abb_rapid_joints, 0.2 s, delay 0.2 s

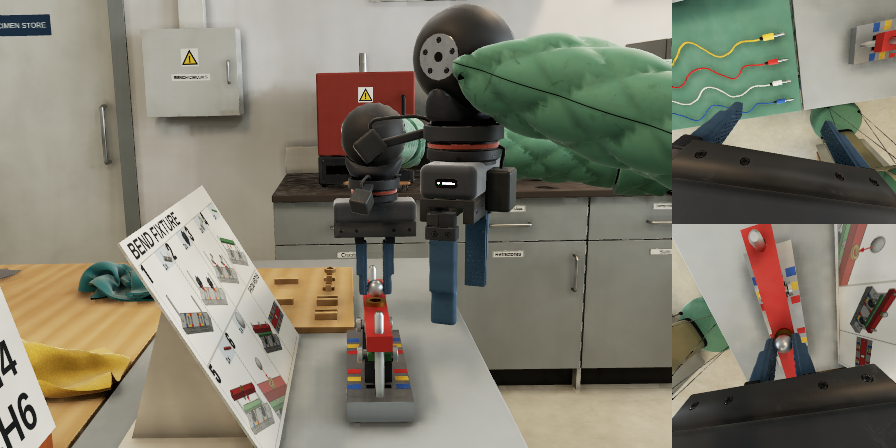R joints 95 16 -85 95 -85 96 -8, 734 128 144, 0 0 -100, 100 -3 0, 22. L joints 98 70 -78 110 -81 107 -163, 678 452 233, 0 0 -100, -42 -91 0, 110. Torso joints 565. Camera 802 1063 420, -2 -98 -20, -100 2 -2
T_ROB_R: MoveAbsJ [95.0,16.2,-84.8,95.4,-84.9,95.8,-8.4], vmax, fine, tool0;
T_ROB_R: g_MoveTo 22.3;
T_ROB_L: MoveAbsJ [97.9,69.6,-77.7,109.8,-80.9,107.4,-163.0], vmax, fine, tool0;
T_ROB_L: g_MoveTo 110.0;
Set_torso [564.6];

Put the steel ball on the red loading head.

T_ROB_R: MoveAbsJ [94.7,16.2,-85.0,95.4,-85.3,95.6,-8.4], vmax, fine, tool0;
T_ROB_R: g_MoveTo 0.0;
